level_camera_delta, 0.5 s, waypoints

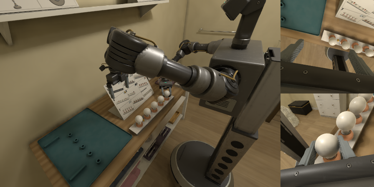R 180 643 853, -1 37 -93, -100 1 1, 51. L -143 399 586, 0 100 0, 58 0 82, 110. Base. Camera 722, -4 59 81, 100 7 0

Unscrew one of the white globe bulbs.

R502502500500469501497 L499500500 B500500500
